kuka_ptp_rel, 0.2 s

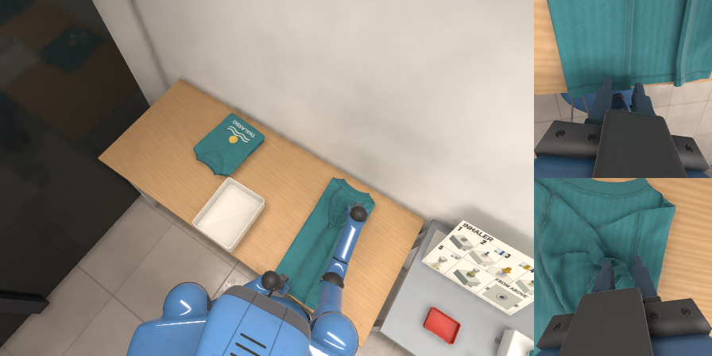R joints 13 29 81 -3 -84 -10, 673 -369 865, 40 -15 -90, -9 -99 12, 30. L joints -55 -8 130 7 -106 26, 248 -73 853, 5 -29 -96, -53 -82 22, 30. Torso joints 631. Base. Camera 84 -28 2388, 41 8 -91, 19 -98 0

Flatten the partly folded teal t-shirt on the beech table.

R: PTP_REL {A1 -0.44, A2 -0.07, A3 3.39, A4 0.63, A5 -2.37, A6 0.65}
L: PTP_REL {A1 2.33, A2 0.53, A3 2.56, A4 1.88, A5 -1.87, A6 -2.71}
